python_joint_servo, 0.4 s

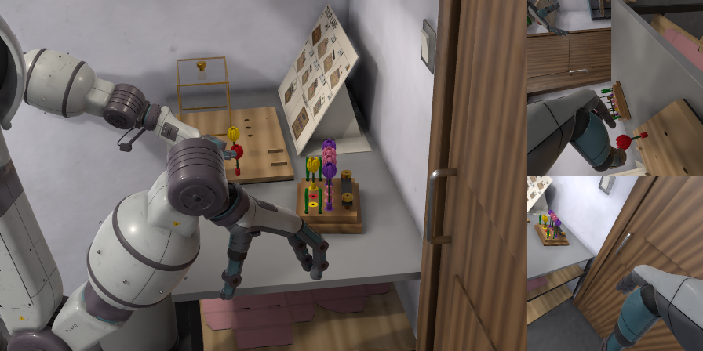R joints 16 1 38 140 21 -114 -24, 418 -406 257, 0 0 -100, 100 0 0, 119, tips 21 -13 152, 30 130 154, 6 130 155. L joints 18 63 -41 108 24 -3 -44, 629 314 100, 89 9 -44, -10 99 -1, 29, tips 21 -24 153, 22 -92 155, 9 -55 93. Torso joints 554. Base. Camera -42 -1424 1068, 36 80 -49, 90 -42 -3
right.servo_j([0.284, 0.019, 0.666, 2.451, 0.372, -1.993, -0.428])
right.gripper.move(0.119)
right.move_thumb(0.021, -0.013, 0.152)
right.move_index(0.030, 0.130, 0.154)
right.move_middle(0.006, 0.130, 0.155)
left.servo_j([0.318, 1.098, -0.710, 1.879, 0.414, -0.045, -0.762])
left.gripper.move(0.029)
left.move_thumb(0.021, -0.024, 0.153)
left.move_index(0.022, -0.092, 0.155)
left.move_middle(0.009, -0.055, 0.093)
torso.move(0.554)
base.move(0.000, 0.000, 0.000)

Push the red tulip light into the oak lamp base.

right.servo_j([0.285, 0.020, 0.665, 2.451, 0.371, -1.993, -0.427])
left.servo_j([0.334, 1.091, -0.722, 1.865, 0.404, -0.043, -0.753])
left.gripper.move(0.028)
left.move_index(0.022, -0.091, 0.155)
